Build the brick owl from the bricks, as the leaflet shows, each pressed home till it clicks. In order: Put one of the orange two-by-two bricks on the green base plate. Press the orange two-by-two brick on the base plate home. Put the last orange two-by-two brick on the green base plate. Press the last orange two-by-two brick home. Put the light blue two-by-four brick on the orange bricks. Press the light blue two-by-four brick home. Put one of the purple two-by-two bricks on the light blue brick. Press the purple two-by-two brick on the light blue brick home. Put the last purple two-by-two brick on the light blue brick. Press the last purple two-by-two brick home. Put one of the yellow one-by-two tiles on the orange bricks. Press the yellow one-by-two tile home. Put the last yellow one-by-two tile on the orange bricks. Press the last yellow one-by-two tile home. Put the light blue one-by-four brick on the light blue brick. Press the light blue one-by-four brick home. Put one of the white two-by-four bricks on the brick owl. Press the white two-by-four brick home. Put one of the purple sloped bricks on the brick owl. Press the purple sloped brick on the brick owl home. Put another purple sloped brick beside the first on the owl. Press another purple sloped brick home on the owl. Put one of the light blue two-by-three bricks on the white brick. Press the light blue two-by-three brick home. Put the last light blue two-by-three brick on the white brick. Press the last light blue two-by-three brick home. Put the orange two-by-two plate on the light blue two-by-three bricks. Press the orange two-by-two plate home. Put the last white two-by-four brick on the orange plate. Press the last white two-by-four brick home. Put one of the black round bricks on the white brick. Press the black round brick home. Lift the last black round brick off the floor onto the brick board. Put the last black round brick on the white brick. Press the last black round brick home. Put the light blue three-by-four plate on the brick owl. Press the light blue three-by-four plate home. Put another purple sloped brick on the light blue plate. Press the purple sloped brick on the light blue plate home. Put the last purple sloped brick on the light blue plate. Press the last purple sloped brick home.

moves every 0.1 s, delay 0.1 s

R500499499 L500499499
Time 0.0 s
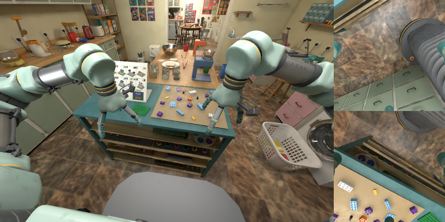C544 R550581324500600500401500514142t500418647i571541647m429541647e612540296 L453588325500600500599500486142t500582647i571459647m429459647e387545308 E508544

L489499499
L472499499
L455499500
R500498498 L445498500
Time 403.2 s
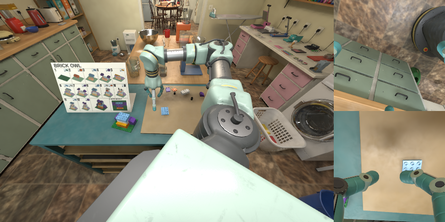C551 R486613371500600500586500449094t500474647i523513646m402557626e556549360 L370584191500600500560500580142t500582647i571459647m429459647e394544127 E446550

R525503535500522500500
R525503535501522500500
R525503534501522500500
R525503534501522500500
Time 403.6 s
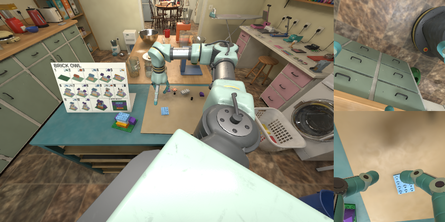C551 R494615383500600500571500430094t500474647i523513646m402557626e561550358 L370584191500600500560500580142t500582647i571459647m429459647e394544127 E446550

R524504534500522500500
R524504534500523500500
R524504534500523500500
R525504534501522500500
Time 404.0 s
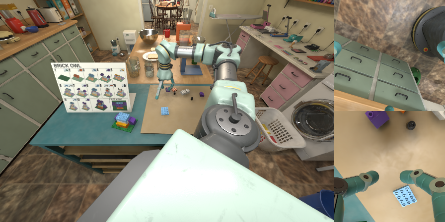C551 R501616393500600500552500415094t500474647i523513646m402557626e562551358 L370584191500600500560500580142t500582647i571459647m429459647e394544127 E446550

R525504534501522500500e497498502
R525503534501522500500
R524503534500522500500
R524504534500522500500
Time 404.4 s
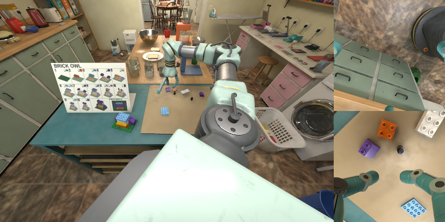C551 R509618404499600500530500405094t500474647i523513646m402557626e561551358 L370584191500600500560500580142t500582647i571459647m429459647e394544127 E446550

R522506532500521500500
R520509529501520500500
R514513521501514499500
R509515512
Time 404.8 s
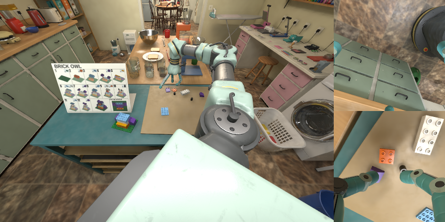C550 R511623420500600500511500401094t500474647i523513646m402557626e555554366 L371586192500600500558500582142t500582647i571459647m429459647e398546130 E446550

R505511505
R502506501
hold
hold
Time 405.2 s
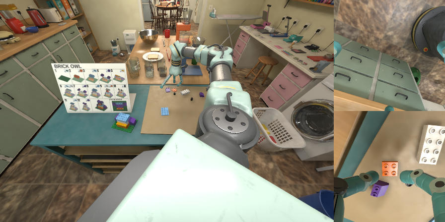C550 R513626422500600500506500400094t500474647i523513646m402557626e554555366 L371586192500600500558500582142t500582647i571459647m429459647e398546130 E446550

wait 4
R500498498
hold
R500498498
hold
hold
R500507498500501501500
R500515497
